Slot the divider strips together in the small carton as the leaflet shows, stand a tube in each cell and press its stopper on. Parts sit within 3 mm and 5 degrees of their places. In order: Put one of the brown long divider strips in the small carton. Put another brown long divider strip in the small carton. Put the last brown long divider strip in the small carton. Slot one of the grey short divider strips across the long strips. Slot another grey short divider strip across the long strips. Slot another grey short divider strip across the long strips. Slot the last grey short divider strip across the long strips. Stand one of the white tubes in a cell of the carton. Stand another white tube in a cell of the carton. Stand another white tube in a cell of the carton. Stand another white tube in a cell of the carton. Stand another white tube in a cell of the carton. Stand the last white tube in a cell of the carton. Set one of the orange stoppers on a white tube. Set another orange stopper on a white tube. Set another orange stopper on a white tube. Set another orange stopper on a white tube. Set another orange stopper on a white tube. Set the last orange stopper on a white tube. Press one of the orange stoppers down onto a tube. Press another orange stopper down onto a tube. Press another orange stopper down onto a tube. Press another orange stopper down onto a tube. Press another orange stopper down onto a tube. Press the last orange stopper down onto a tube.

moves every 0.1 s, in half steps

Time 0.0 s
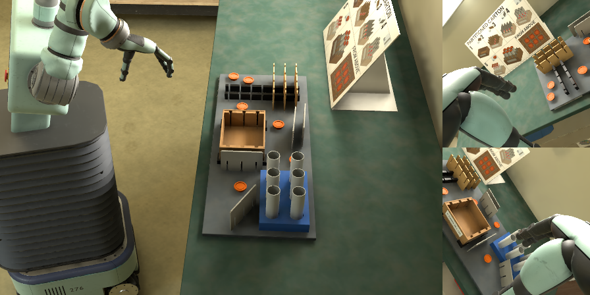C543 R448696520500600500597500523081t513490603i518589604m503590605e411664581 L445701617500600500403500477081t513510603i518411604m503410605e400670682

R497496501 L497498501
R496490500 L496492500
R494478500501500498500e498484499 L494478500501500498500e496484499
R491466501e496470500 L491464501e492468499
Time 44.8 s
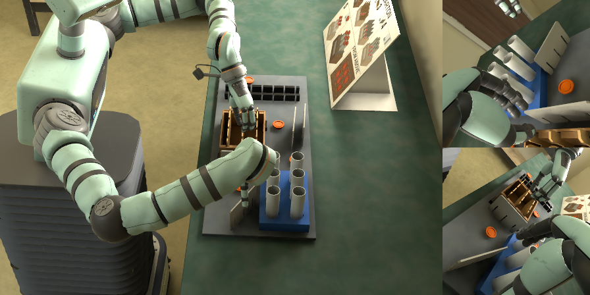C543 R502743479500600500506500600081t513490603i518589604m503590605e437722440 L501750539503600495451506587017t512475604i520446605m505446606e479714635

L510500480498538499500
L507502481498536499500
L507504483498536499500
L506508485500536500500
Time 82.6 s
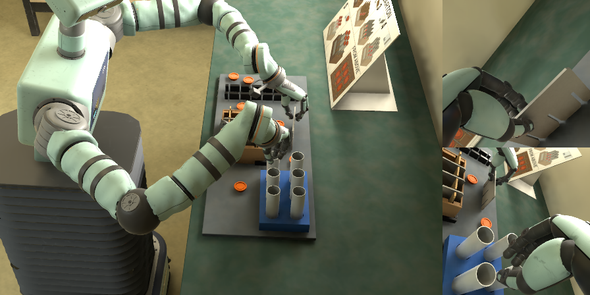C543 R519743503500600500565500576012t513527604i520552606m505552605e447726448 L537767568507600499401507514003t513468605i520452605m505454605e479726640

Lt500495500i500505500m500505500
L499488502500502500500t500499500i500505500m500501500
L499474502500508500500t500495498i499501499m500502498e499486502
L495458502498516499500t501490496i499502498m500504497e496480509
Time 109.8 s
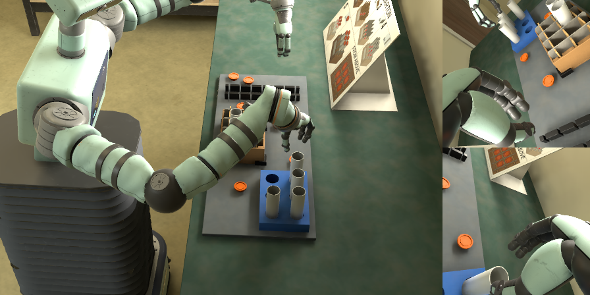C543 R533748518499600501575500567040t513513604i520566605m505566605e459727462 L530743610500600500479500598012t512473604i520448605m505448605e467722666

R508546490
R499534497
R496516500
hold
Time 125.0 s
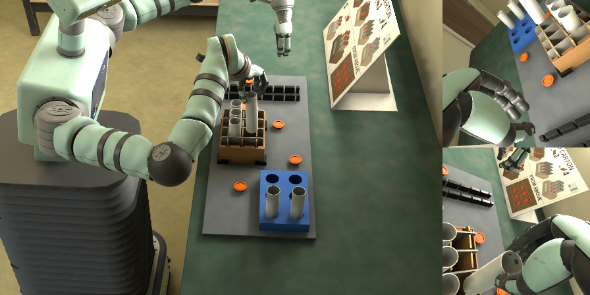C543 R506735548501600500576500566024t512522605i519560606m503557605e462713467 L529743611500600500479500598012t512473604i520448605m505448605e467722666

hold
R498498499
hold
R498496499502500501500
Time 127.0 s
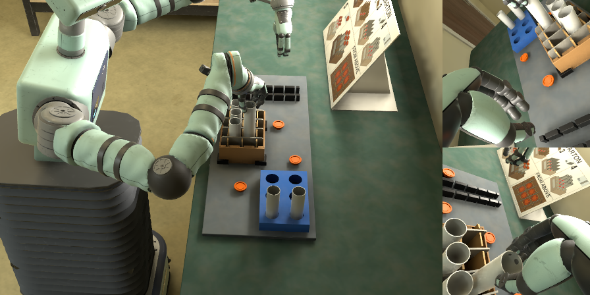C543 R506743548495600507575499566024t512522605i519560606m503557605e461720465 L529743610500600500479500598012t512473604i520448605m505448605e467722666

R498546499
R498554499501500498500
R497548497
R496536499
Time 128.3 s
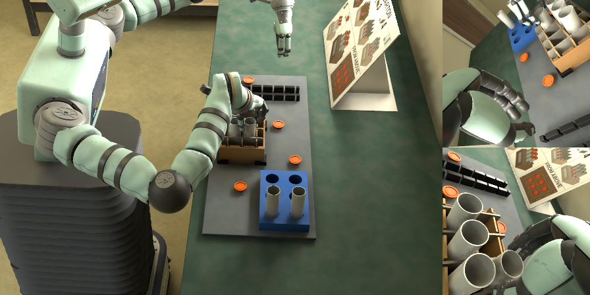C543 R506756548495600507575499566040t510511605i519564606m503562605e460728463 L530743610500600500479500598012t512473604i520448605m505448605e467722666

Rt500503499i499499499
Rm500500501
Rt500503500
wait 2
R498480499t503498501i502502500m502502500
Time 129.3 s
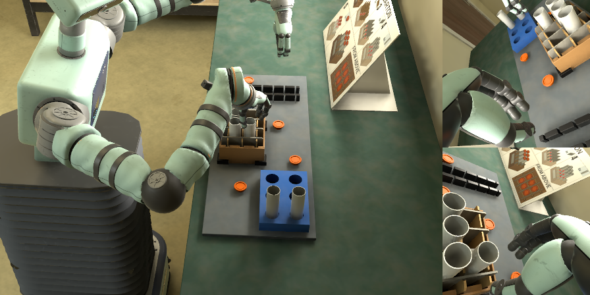C543 R508746539496600506575499566039t513513605i520565606m505565606e458724460 L530743610500600500479500598012t512473604i520448605m505448605e467722666

R518480400497500497500
R520490394497500497500
R520494394494500498500
R520496394494500498500
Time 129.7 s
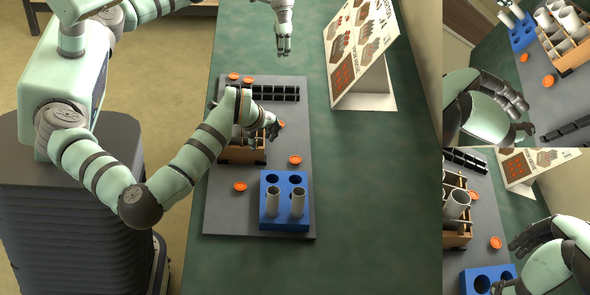C543 R513745515498600504575499566040t513513605i520565606m505565606e448724449 L529743610500600500479500598012t512473604i520448605m505448605e467722666

R519500396494500498500
R519506396494502498500
R520512400494502498500
R514526426496500499500
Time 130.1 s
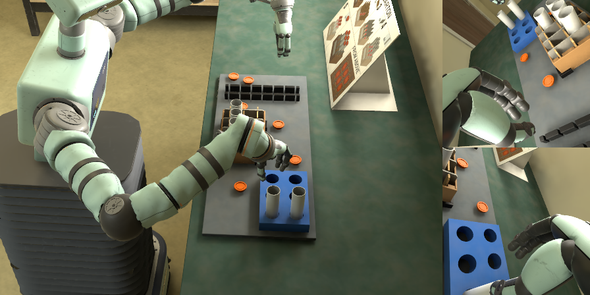C543 R517747493500600501575500566040t513513605i520565606m505565606e440724443 L529743610500600500479500598012t512473604i520448605m505448605e467722666

R507540454
R502542477
R500534496
R497516501
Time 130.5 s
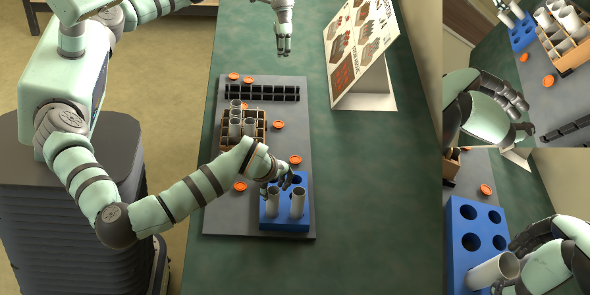C543 R518756488500600500575500566040t513513605i520565606m505565606e438729441 L530743610500600500479500598012t512473604i520448605m505448605e467722666

R497502503
hold
hold
Rt501508500i498495500m499495500
Rt501510500i499496500m498495500
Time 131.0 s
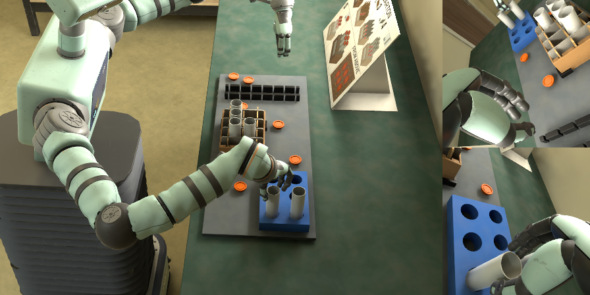C543 R518756489500600500575500566038t513514605i519564606m505564606e438729441 L529743610500600500479500598012t512473604i520448605m505448605e467722666

Ri499496500m499495500
Ri500496500m499495500
Rm500495499
Rt500503499
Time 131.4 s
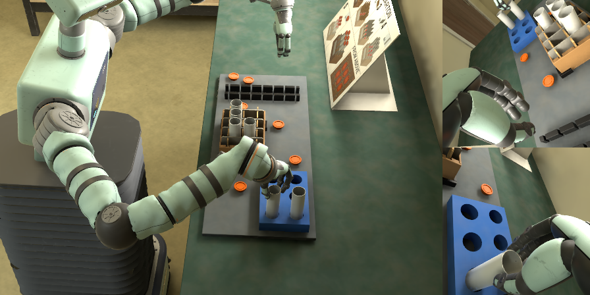C543 R518756489500600500575500566026t514521605i518560606m503558606e438729441 L529743610500600500479500598012t512473604i520448605m505448605e467722666

Ri499497500m500495499
Ri499497500m500495499
Rt500505499m501495499
Rt500508499m501495499
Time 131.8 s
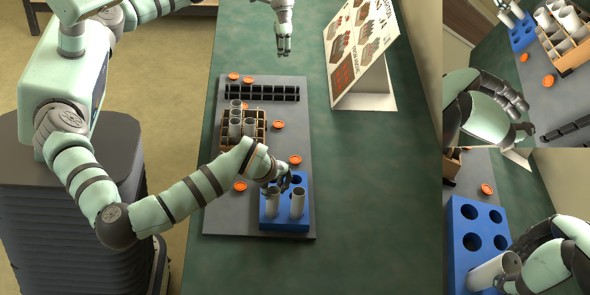C543 R518756489500600500575500566025t514520605i518559606m503556605e438729441 L529743610500600500479500598012t512473604i520448605m505448605e467722666

Rt500510498
hold
R498494499
R498482499
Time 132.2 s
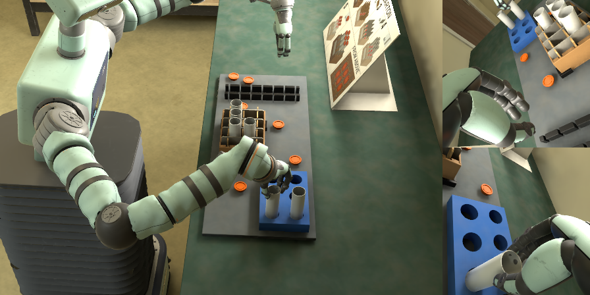C543 R518756488500600500575500566024t514521605i518560606m504556606e438729441 L529743610500600500479500598012t512473604i520448605m505448605e467722666

R497466501
R497452501
R498442506
R499442530
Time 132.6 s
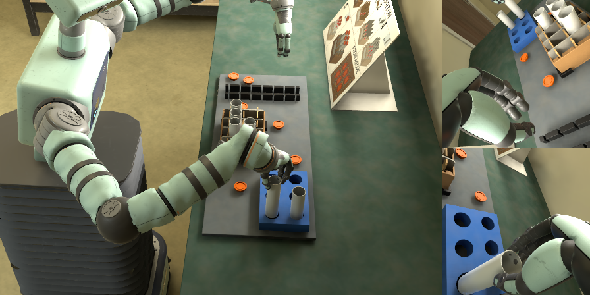C543 R518747489500600500575500566024t514521605i518560606m504556606e439724442 L529743610500600500479500598012t512473604i520448605m505448605e467722666

R502448556
R505456581
R506466599
R508472606
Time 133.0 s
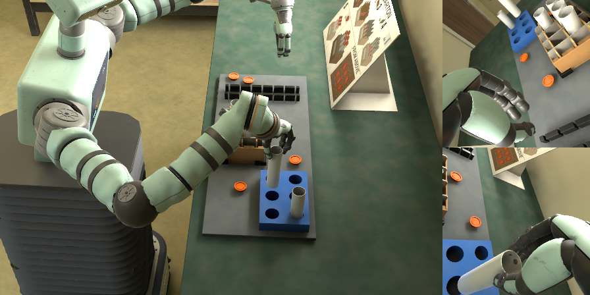C543 R520738506500600500575500566024t514521605i518560606m504556606e448720449 L529743610500600500479500598012t512473604i520448605m505448605e467722666

R505476607
R503478607
R503478607
R499478607
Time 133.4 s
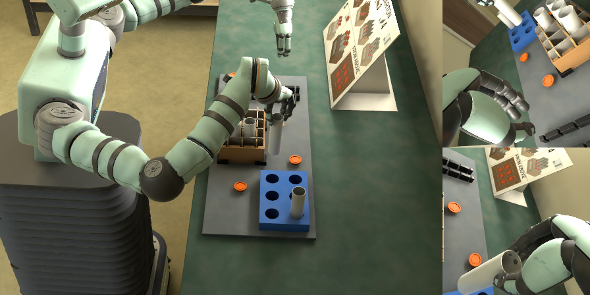C543 R522733530499600500575501566024t514521605i518560606m504556606e460716463 L529743610500600500479500598012t512473604i520448605m505448605e467722666

R493480607
R480480602
R462482592
R438496566
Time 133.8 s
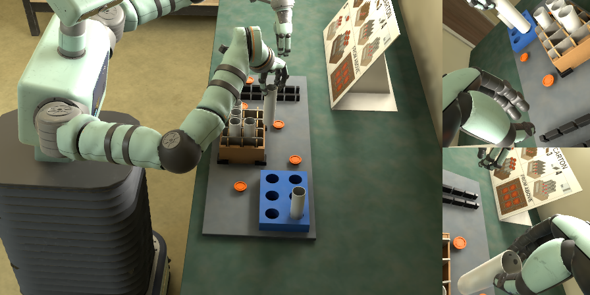C543 R518729552500600499575501566024t514521605i518560606m504556606e466711477 L530743610500600500479500598012t512473604i520448605m505448605e467722666

R422512534
R444524512
R478530500
R494520498
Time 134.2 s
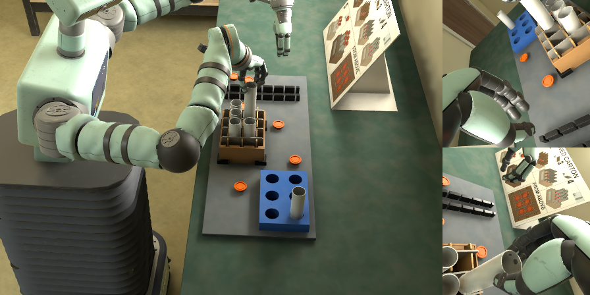C543 R507734558500600500575500566024t514521605i518560606m504556606e466712475 L529743610500600500479500598012t512473604i520448605m505448605e467722666

hold
hold
hold
hold
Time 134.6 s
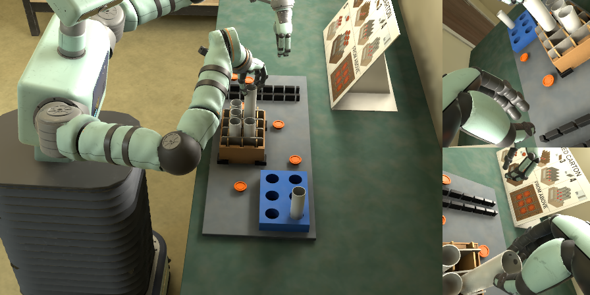C543 R507736558500600500575500566024t514521605i518560606m504556606e466712475 L529743610500600500479500598012t512473604i520448605m505448605e467722666

R499498497
R499498497503500499500
R498498495507500494500
R496500494
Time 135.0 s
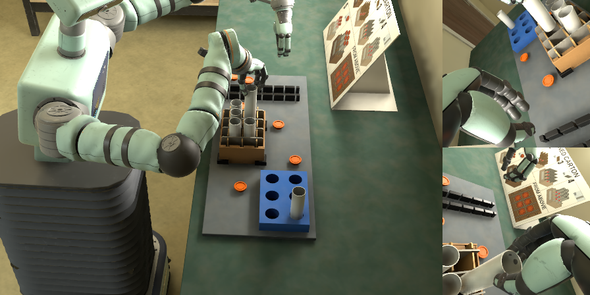C543 R507736557501600501575498566024t514521605i518560606m504556606e465713473 L530743610500600500479500598012t512473604i520448605m505448605e467722666

R497502497503500497500
R498506499
R496510499500500500500
R496512499
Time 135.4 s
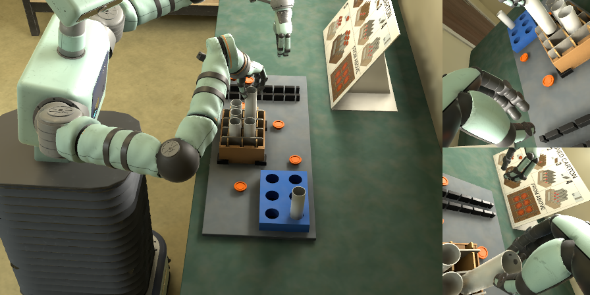C543 R507738557503600503575495566024t514521605i518560606m504556606e465715472 L529743610500600500479500598012t512473604i520448605m505448605e467722666

R498514499
R498512499
hold
hold
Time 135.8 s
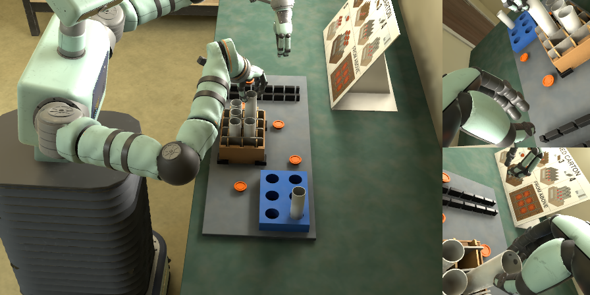C543 R507740557503600503575496566024t514521605i518560606m504556606e465717472 L529743610500600500479500598012t512473604i520448605m505448605e467722666

hold
hold
hold
R497498497
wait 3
R498512499
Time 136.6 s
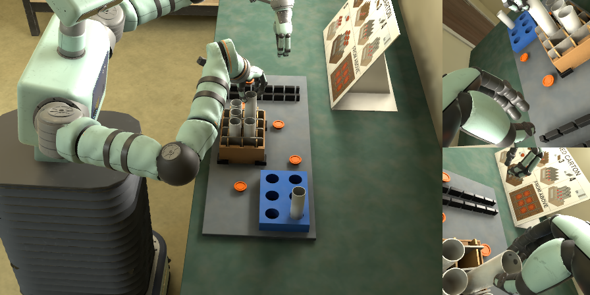C543 R507741557503600503575496566024t514521605i518560606m504556606e465717472 L529743610500600500479500598012t512473604i520448605m505448605e467722666

R498530499e502532501
R498544499
R498552499
R496548499
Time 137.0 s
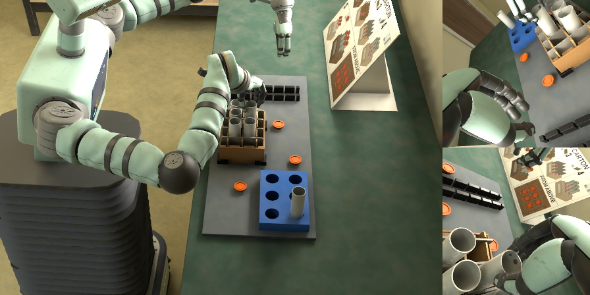C543 R507750557503600503575496566024t514521605i518560606m504556606e465724471 L529743610500600500479500598012t512473604i520448605m505448605e467722666

R496536499
R498518499
hold
Rt499502500m500499499
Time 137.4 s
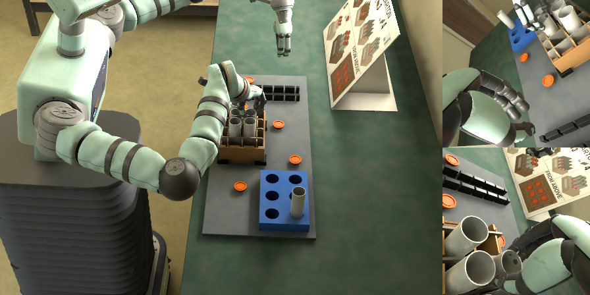C543 R507755557503600503575496566024t514521605i518560606m504556606e465727471 L529743610500600500479500598012t512473604i520448605m505448605e467722666

Rt499504500m499499499
R498498499t498495499i500503500m500504499
Rt498494499i500505500
Ri500505500m501505500
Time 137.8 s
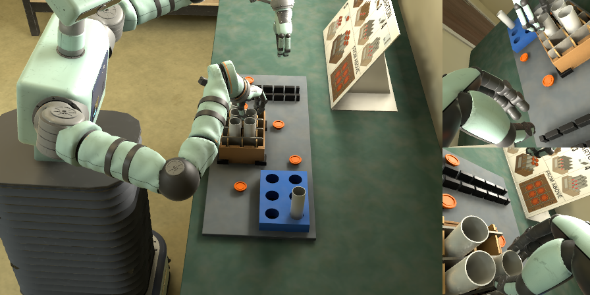C543 R507756557503600503575496566030t512518604i518562606m504559605e465727471 L530743610500600500479500598012t512473604i520448605m505448605e467722666

Rt499495500i500502500m500504501
Rt500499500m500503500
Ri500499499
Rt500501500
Rt500501500
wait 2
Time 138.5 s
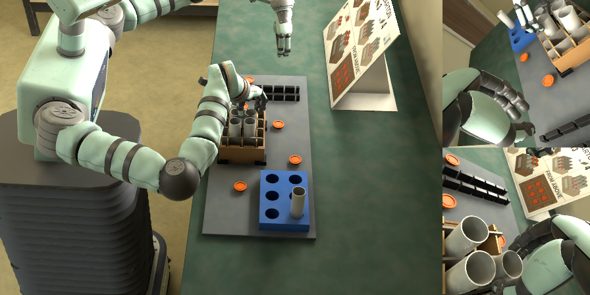C543 R507756557503600503575496566036t512515604i518563605m504564605e465727471 L530743610500600500479500598012t512473604i520448605m505448605e467722666

R498480499t501498500i502502500m502502500
R500464496
R508456469i502502500
R520456439
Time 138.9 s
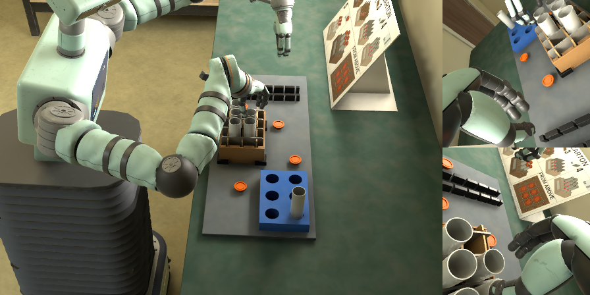C543 R509748552503600503575496566039t513513604i520565605m506565605e464724469 L529743611500600500479500598012t512473604i520448605m505448605e467722666

R528468417499500502500
R534482402
R536490398497500501500
R536494398497500501500
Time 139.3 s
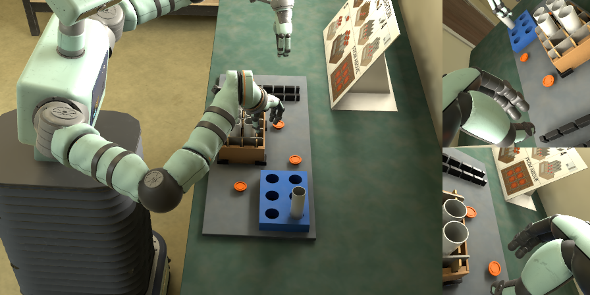C543 R515745534502600503575497566040t513513604i520566605m506565605e457722459 L529743610500600500479500598012t512473604i520448605m505448605e467722666

R536496398497500501500
R538496399
R538498399497500501500
R536502398
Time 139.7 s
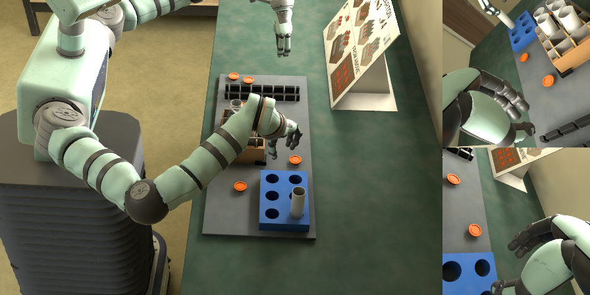C543 R525745508501600502575499566040t513513604i520566605m506565605e451724452 L529743610500600500479500598012t512473604i520448605m505448605e467722666

R536504398497502501500
R533512404
R527526427
R516540453498500499500
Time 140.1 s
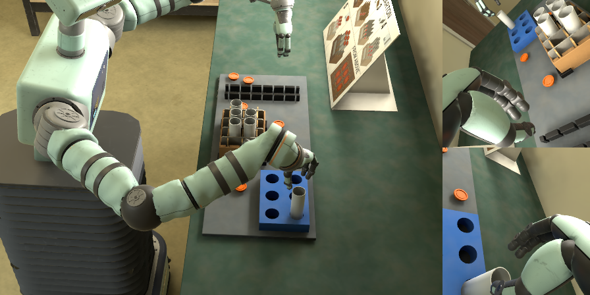C543 R532750489500600501575499566040t513513604i520566605m506565605e449726450 L529743610500600500479500598012t512473604i520448605m505448605e467722666

R507540477
R500534496
R497518503
hold
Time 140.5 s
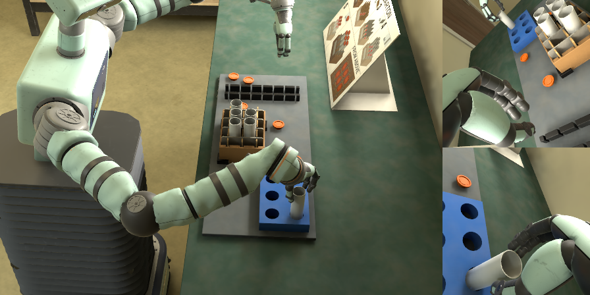C543 R533757487500600501575500566040t513513604i520566605m506565605e449730450 L529743610500600500479500598012t512473604i520448605m505448605e467722666

hold
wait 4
R497496503
hold
hold
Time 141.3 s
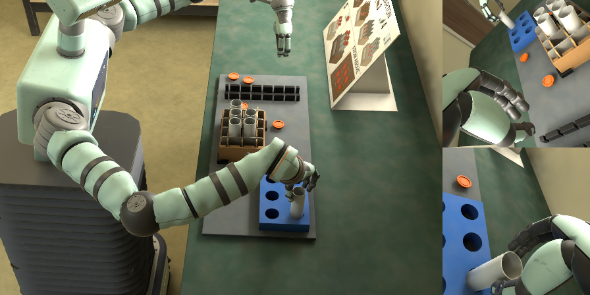C543 R533756488500600500575500566040t513513604i520566605m506565605e449730450 L529743610500600500479500598012t512473604i520448605m505448605e467722666

hold
Rt501508501i498497501m498496501
hold
Rt501508500i499496500m498496500
Ri499494500m499495500
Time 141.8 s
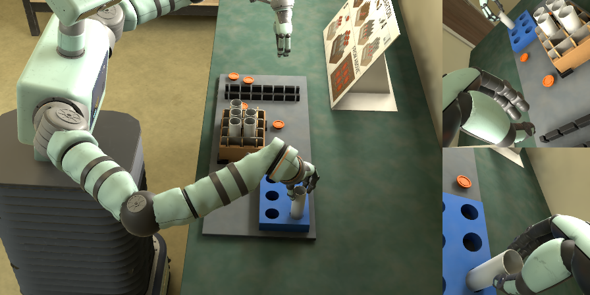C543 R533756488500600500575500566028t514521605i518562606m504561606e449730450 L529743610500600500479500598012t512473604i520448605m505448605e467722666

Rm500495499
Rt500502500i499495500m500495500
Rt500504499i500494499m500496499
Rt500506499m500494499
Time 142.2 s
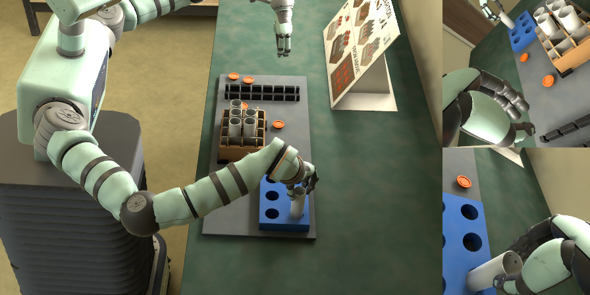C543 R533756488500600500575500566025t514520605i518559606m503557606e449730450 L529743610500600500479500598012t512473604i520448605m505448605e467722666

Ri500495499m500494498
Rt500508499m500493498
Rt500510498
hold
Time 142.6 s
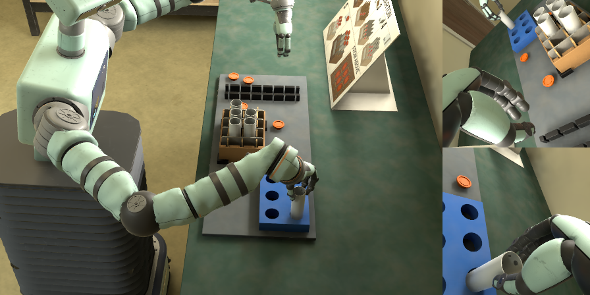C543 R533756488500600500575500566024t514520605i518558606m503555605e449730450 L529743610500600500479500598012t512473604i520448605m505448605e467722666

R498494499
R498480499
R497464501
R497452501
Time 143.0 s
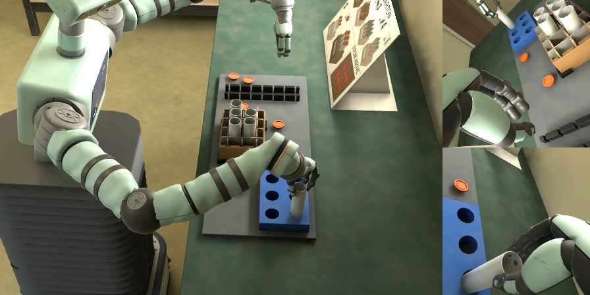C543 R533752488500600501575500566024t514520605i518558606m503555606e449728450 L530743610500600500479500598012t512473604i520448605m505448605e467722666

R497444507
R495444530
R491448557
R489458582
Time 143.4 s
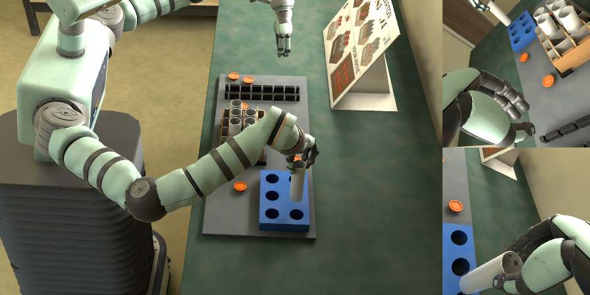C543 R532740496500600500575500566024t514520605i518558606m503555606e452722453 L529743610500600500479500598012t512473604i520448605m505448605e467722666

R487468600
R486474606
R486478606500500500500
R488480607
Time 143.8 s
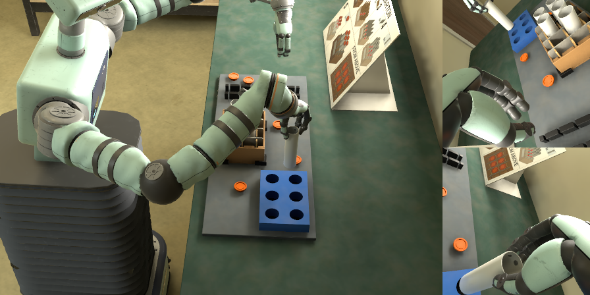C543 R530736520500600500575500566024t514520605i518558606m503555606e458718461 L530743610500600500479500598012t512473604i520448605m505448605e467722666

R486482606
R484482607
R482482607
R478482605
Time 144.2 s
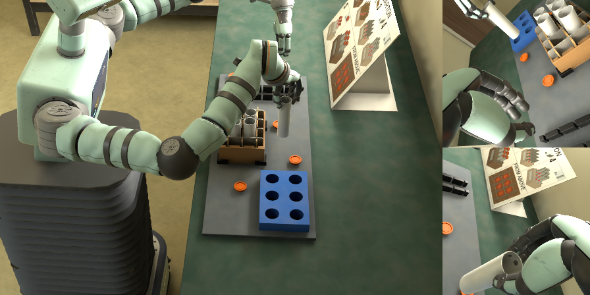C543 R527732544500600500575501566024t514520605i518558606m503555606e465714473 L530743610500600500479500598012t512473604i520448605m505448605e467722666

R473482603
R460482596
R445486586
R426498557
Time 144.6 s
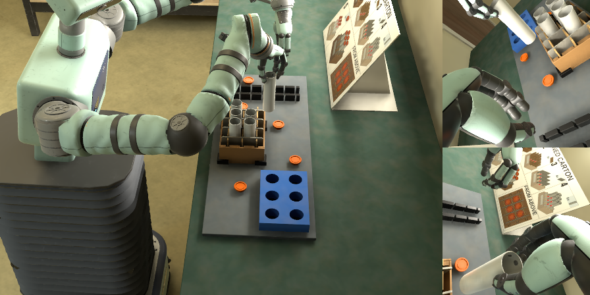C543 R517730565500600499575500566024t514520605i518558606m503555606e469709486 L530743611500600500479500598012t512473604i520448605m505448605e467722666

R417512525
R444524506
R477530499
R494520498
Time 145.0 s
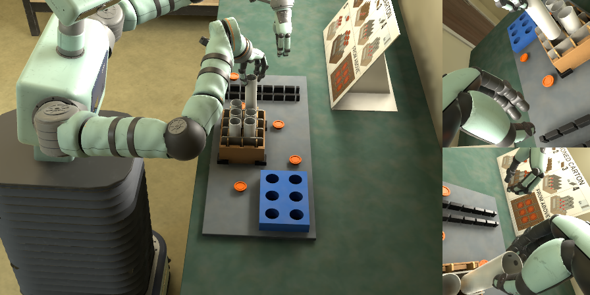C543 R507736567500600500575500566024t514520605i518558606m503555606e469710483 L529743610500600500479500598012t512473604i520448605m505448605e467722666

hold
hold
hold
hold
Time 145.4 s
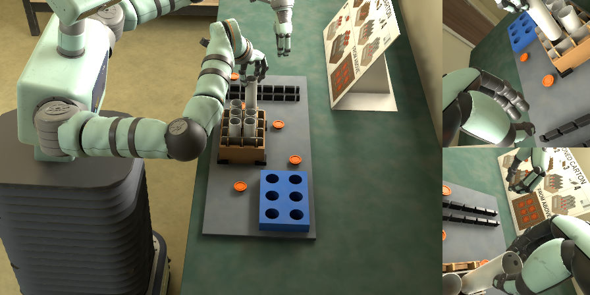C543 R507736567500600500575500566024t514520605i518558606m503555606e469710483 L529743610500600500479500598012t512473604i520448605m505448605e467722666

hold
R500498496
hold
R497498497
hold
